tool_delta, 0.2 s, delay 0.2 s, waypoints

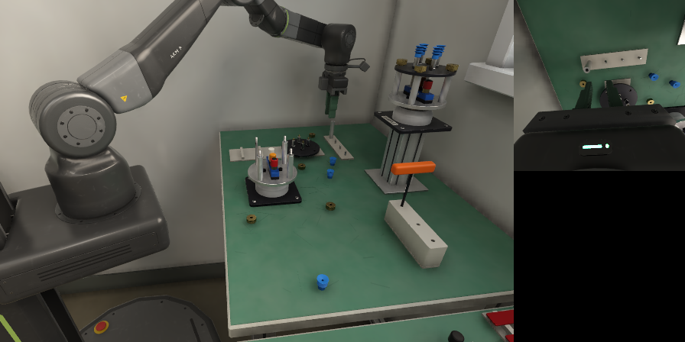R 238 330 934, 0 100 -1, 11 -1 -99, 26. Base. Camera 1259, 0 51 86, 100 1 0

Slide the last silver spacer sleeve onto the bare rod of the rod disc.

R523474522500500500500 B500500500
